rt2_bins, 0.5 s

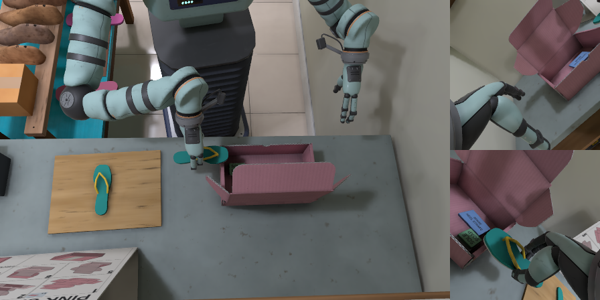R 472 -93 118, 0 -1 -100, 99 -14 0, 26, tips 12 20 104, 17 57 105, 4 59 105. L 421 300 160, 20 -2 -98, -97 14 -20, 81, tips 13 11 103, 18 -89 104, 4 -90 105. Base. Camera 771 -115 981, -32 10 -94, 20 98 4

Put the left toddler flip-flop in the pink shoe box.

0 147 221 127 128 128 126 221 128 128 128 128 128 128 128 128 128 128 129 128 128 128 128 0 128 128 128 128 128 128 128 128 128 128 128 128
